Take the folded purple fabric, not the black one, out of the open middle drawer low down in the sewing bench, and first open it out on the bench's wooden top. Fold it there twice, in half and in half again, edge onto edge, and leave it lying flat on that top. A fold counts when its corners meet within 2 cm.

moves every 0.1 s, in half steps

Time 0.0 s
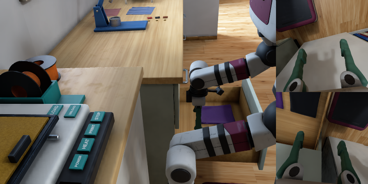C532 R544673466500600500486500401100e593593441 L513673358500600500486500401100e569595364

R500500500500500500460
R506494517500510500460
R518486543500524500460
R526480561500532500500
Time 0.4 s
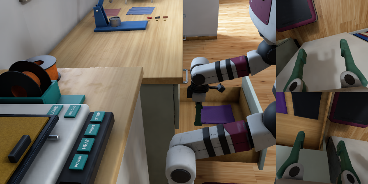C532 R546671472500600500474500403094e595594444 L513673358500600500486500401100e569595364

R526478565500534500460
R524478566498534501460
R525480563498534501460
R525480563500534500460
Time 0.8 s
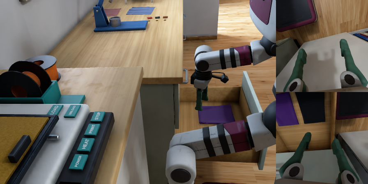C532 R552667486499600499450499413059e602593457 L513673358500600500486500401100e569595364

R526478565500534500500
R523478564500532500500
R525480563500532500500
R526480565500534500500
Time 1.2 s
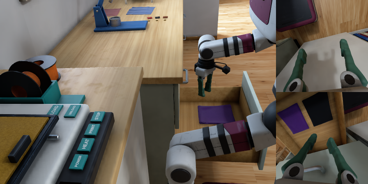C532 R558662500499600499430499429032e609589471 L513673358500600500486500401100e569595364

R526478565500534500500
R525478563502532499500
R523478564502532499500
R525478563500534500500
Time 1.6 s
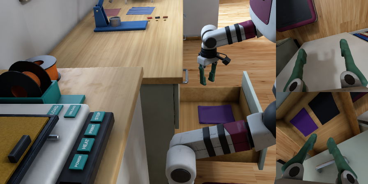C532 R563657515500600500414500449032e614581486 L513673358500600500486500401100e569595364

R525478563502534499500
R526480565501534497500
R526480565501536497500
R518476558502536499500
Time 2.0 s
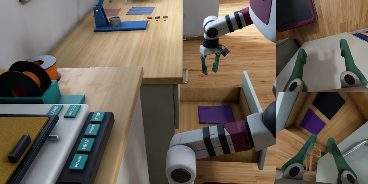C532 R569653529501600501403501474032e616571498 L513673358500600500486500401100e569595364

R508472545501534502500
R502468537499532503500
R498468534498532501500
R495468533500532500500
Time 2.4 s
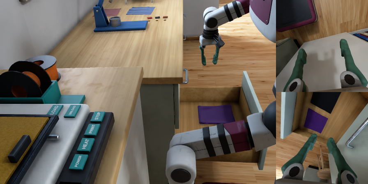C532 R569646537500600500400500500032e616562507 L513673358500600500486500401100e569595364

R495468533501534502500
R498476523500524500500
R500490509500510500500
hold
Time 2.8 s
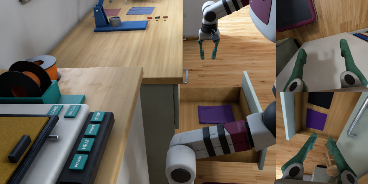C532 R569642541500600500401500514032e615557511 L513673358500600500486500401100e569595364

R500500500
hold
R500502500 L500502500
R500508500e500508500 L500508500e500508500
R500518500e500518500 L500518500e500518500
R500526500e501526502 L500526500e500528500
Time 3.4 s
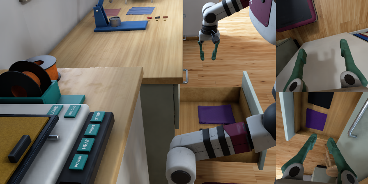C532 R569643541500600500401500514032e615559511 L513675358500600500486500401100e569596364

R500532500e501532502 L500532500e500534500
R500540500e500540500 L500540500e500538500
R500548500e498548496 L500548500e497540499
R500550500e496552495 L499550498e497542497
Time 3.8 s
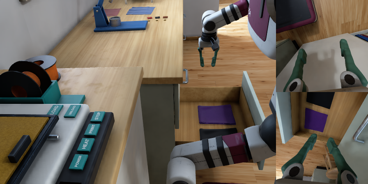C532 R569653541500600500401500514032e614568510 L513685358500600500486500401100e568605363

R499544498e499546498 L499544498e499542498
R499542498e500542500 L500542500e500542500
R500542500e500542500 L500542500e500542500
R500540500e498542501 L500540500e500542500
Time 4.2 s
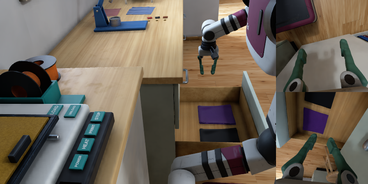C532 R569663541500600500401500514032e614578510 L513694358500600500486500401100e568614363

R500540500e500542500 L500542500e500540500
R500540500e500540500 L500540500e500540500
R500538500e501538502 L500536500e501540502
R500540500e500540500 L500538500e500540500
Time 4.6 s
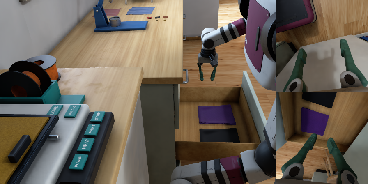C532 R569672541500600500401500514032e614587510 L513703358500600500486500401100e568623363

R500540500e500540500 L500540500e500540500
R500540500e500542500 L500542500e500540500
R500538500e500540500 L500540500e500540500
R500538500e500538500 L500538500e500540500
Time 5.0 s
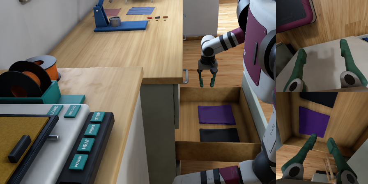C532 R569681541500600500401500514032e614596510 L513712358500600500486500401100e568632363

R500536500e501538502 L500536500e500540500
R500540500e500540500 L500540500e500540500
R500542500e499542498 L500542500e500540500
R499538498e500538500 L500540500e500540500
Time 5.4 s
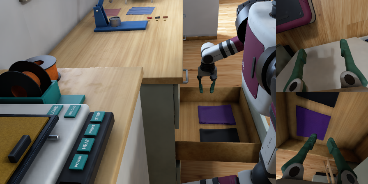C532 R569690541500600500401500514032e614605510 L513721358500600500486500401100e568641363

R500538500e501538502 L500538500e500540500
R500538500e501538502 L500538500e502540499
R500540500e500540500 L500540500e500540500
R500540500e500540500 L500540500e500540500
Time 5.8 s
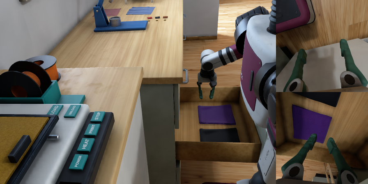C532 R569698541500600500401500514032e614613510 L513730358500600500486500401100e568649363

R500540500e500540500 L500540500e500540500
R500540500e500540500 L500540500e500540500
R500538500e500540500 L500540500e500540500
R500536500e501536502 L500536500e502540499
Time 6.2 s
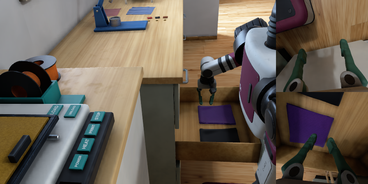C532 R569707541500600500401500514032e614622510 L513739358500600500486500401100e568658363

R500530500e503530505 L500530500e505540502
R500522500e503522505 L500522500e505534502
R500514500e502514504 L500514500e503520501
hold
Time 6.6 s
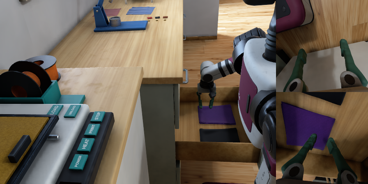C532 R569712541500600500401500514032e615627511 L513744358500600500486500401100e569665364

hold
L500502500
hold
hold
R483536521501502497500
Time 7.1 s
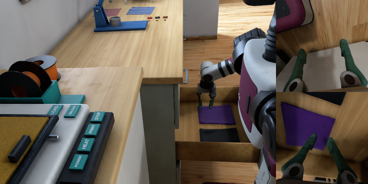C532 R569712541500600500401500514032e615627511 L513744358500600500486500401100e569665364

R469568537502504495500
R473568528499502489500
R486550513500498485500
R495536504499498487500
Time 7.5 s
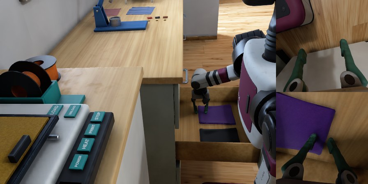C532 R564724547505600499401505515032e599642507 L513744358500600500486500401100e569665364

R498530501499498494500
R499520498
R499520498499500498500
hold
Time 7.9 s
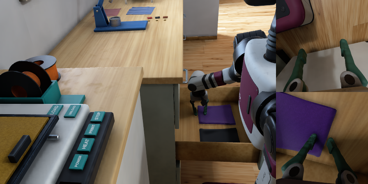C532 R563727547509600499401509514031e594644506 L513744358500600500486500401100e569665364

R502520499
hold
R504520498499500498469
hold
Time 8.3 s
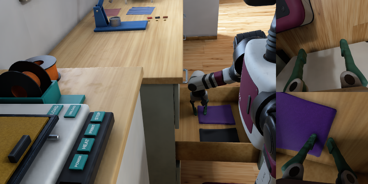C532 R563727547508600500401508513031e595644506 L513744358500600500486500401100e569665364

R504520498498502496500
hold
hold
R505518497
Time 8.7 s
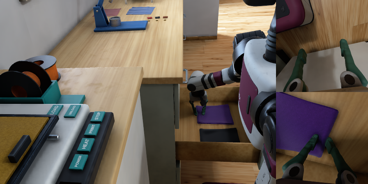C532 R562728547509600499401509513018e594645506 L513744358500600500486500401100e569665363

hold
hold
hold
hold
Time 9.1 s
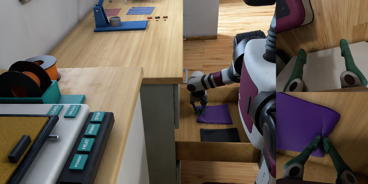C532 R563728547510599499401510514004e594645506 L513744358500600500486500401100e569665364

R501514497
hold
hold
hold
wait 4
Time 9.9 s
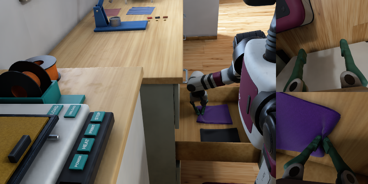C532 R563728547511599499402511514003e593645506 L513744358500600500486500401100e569665364

R510490498498500510500
R516466497499502516500
R519448498499502518500
R518438496497502517500
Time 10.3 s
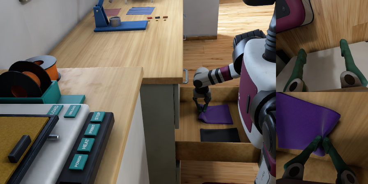C532 R566721547502600500401502514003e605638509 L513744358500600500486500401100e569665364

R523426498495500509500
R531416501496498502500
R534412502496498495500
R536410501496498486500
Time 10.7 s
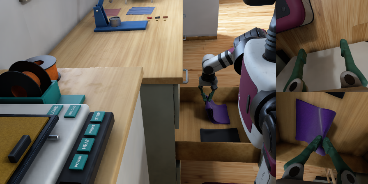C532 R572704547499600498401500514003e614614517 L513744358500600500486500401100e569665364

R538410502498498477500
R536416501500498471500
R522448499499500478500
R507482497
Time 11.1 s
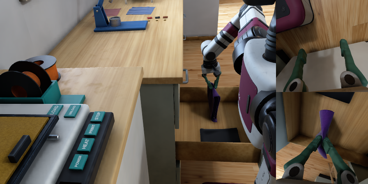C532 R579688547516599498402516512003e605587524 L513744358500600500486500401100e569665364

hold
hold
hold
hold
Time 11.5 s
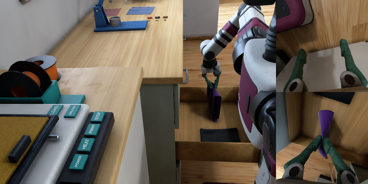C532 R579688547517599497402517513003e604587524 L513744358500600500486500401100e569665364

R500498500 L500498500
R500492500e498492501 L500494500e500494500
R500484500e500486500 L500486500e500484500
R502476499e502478499 L500478500e500476500
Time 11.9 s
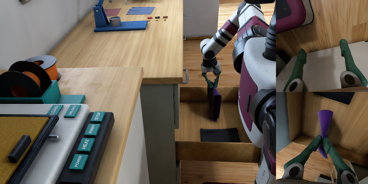C532 R579686547517599497402517513003e604585524 L513742358500600500486500401100e569664364

R502470499e502470499 L500470500e500468500
R502462499e498460501 L500462500e500462500
R500454500e489446501 L500454500e501460502
R500448500e470428503 L500448500e503458503
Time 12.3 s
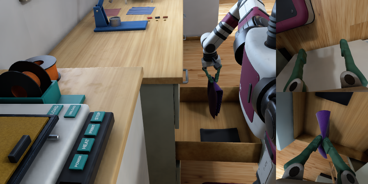C532 R579679547517599497402517513003e603576524 L513735358500600500486500401100e569656364

R500452500e481440502 L500454500e503460501
R500456500e494452501 L500460500e500460500
R500460500e500458500 L499460498e499460498
R502462499e506466499 L499462498e499460498
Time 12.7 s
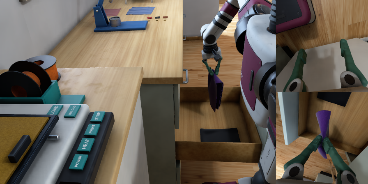C532 R579667547517599497402517513003e600564525 L513724358500600500486500401100e570647364

R502462499e506466499 L500462500e499460498
R500458500e497456499 L500460500e500460500
R500460500e500460500 L500460500e500460500
R499458498e496456500 L500460500e500460500
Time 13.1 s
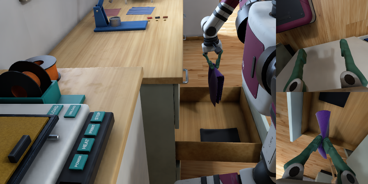C532 R579659547517599497402517513003e600555525 L513715358500600500486500401100e570638364

R500460500e500460500 L500460500e500460500
R500460500e504464500 L500462500e500460500
R500458500e498458501 L500460500e500460500
R500458500e500460500 L500460500e500458500
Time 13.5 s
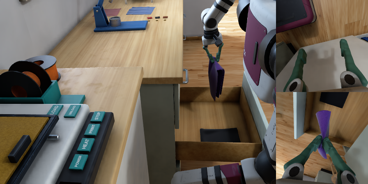C532 R579650547517599497402517513003e600546525 L513706358500600500486500401100e569629364

R499458498e500458500 L500458500e500458500
R500460500e504462500 L500460500e500458500
R502460499e502460499 L500460500e500458500
R500458500e496454500 L500458500e500460500
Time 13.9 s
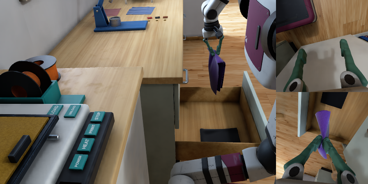C532 R579641547517599497402517513003e600537525 L513697358500600500486500401100e569620364

R500460500e502462499 L500460500e500460500
R500460500e504464500 L500462500e500460500
R500460500e504464500 L500460500e500460500
R500458500e500458500 L500458500e500460500
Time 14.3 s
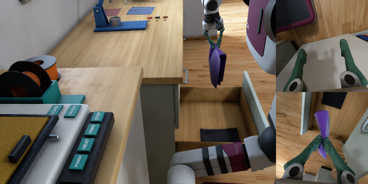C532 R579632547517599497402517513003e600528525 L513688358500600500486500401100e569611364

R500458500e498456501 L500458500e500460500
R500460500e502460499 L500460500e500460500
R500460500e502460499 L500460500e500460500
R500460500e500460500 L502460499e500460500
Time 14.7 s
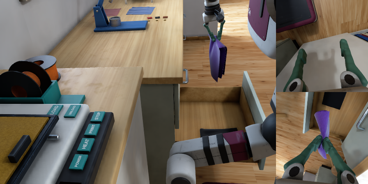C532 R579623547517599497402517513003e600519525 L513679358500600500486500401100e569602364

R502460499e502462499 L500462500e500460500
R500466500e517476499 L500466500e497460499
R500472500e530494497 L500472500e494460496
R500480500e521496497 L500482500e497472497
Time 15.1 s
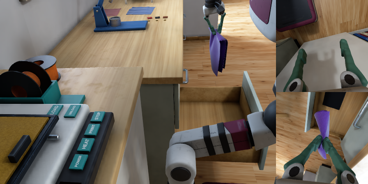C532 R579615547517599497402517513003e604514524 L513672358500600500486500401100e569593364

R500490500e506494499 L500490500e499488498
hold
hold
hold
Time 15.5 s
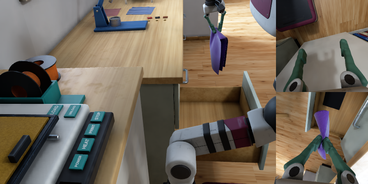C532 R579614547517599497402517513003e604514524 L513671358500600500486500401100e569592364

hold
hold
hold
R467476482501500493500
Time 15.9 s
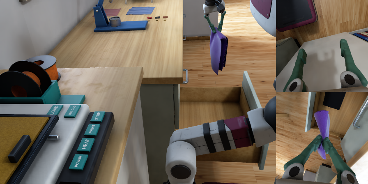C532 R579613547517598497402518513003e604513524 L513670358500600500486500401100e569592364

R435454464501500488500
R422446459503500488500
R422448459505502491500
R424448460508500498500
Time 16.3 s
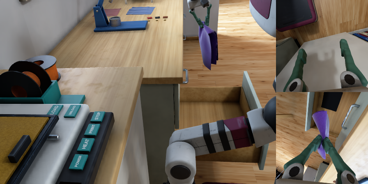C532 R561602538525597501404524514003e595508526 L513671358500600500486500401100e569592364

R425452458509498505500
R426468446502500510500
R429484434498500514500
R432496426494500520500 L500498500
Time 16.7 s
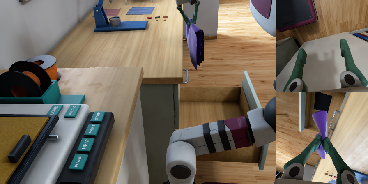C532 R546596526517598504402516514003e594516527 L513670358500600500486500401100e569592364

R434502420492498521500
R433502417490496522500
R431504417490496520500
R425514429490498520500
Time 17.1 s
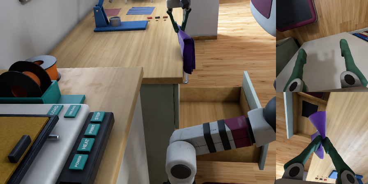C532 R533596511503600498401503511003e592542524 L513670358500600500486500401100e569592364

R418522443488502521500
R415530451487504519500
R415532456488504517500
R423532472493504514500
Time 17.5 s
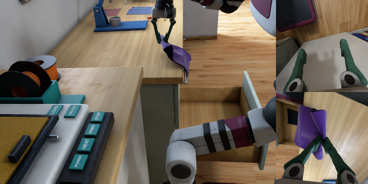C532 R512603499488599488402490514003e578570509 L513670358500600500486500401100e569592364

R431532488501502511500
R437534503505502506500
R441534510510502502500
R443534511513500494500
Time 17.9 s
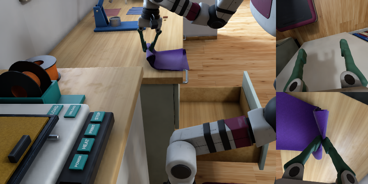C532 R500609499485598490402486515003e564579495 L513670358500600500486500401100e569592364

R445534510514500487500
R446534512514500483500
R450530512513500481500
R468518508509500487500
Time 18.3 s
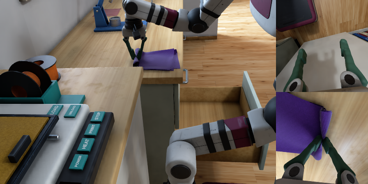C532 R487617501499600498401500514003e546578484 L513670358500600500486500401100e569592364

hold
hold
hold
hold
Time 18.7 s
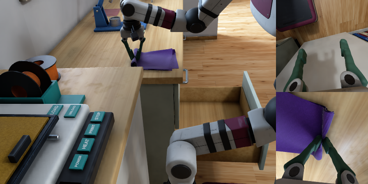C532 R487617501500600500401500514003e543577483 L513670358500600500486500401100e569592364

hold
hold
R501500502
hold
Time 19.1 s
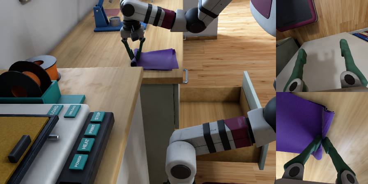C532 R487617502500600500401500514003e544577483 L513670358500600500486500401100e569592364

R501500502
hold
hold
R500500500500500500529
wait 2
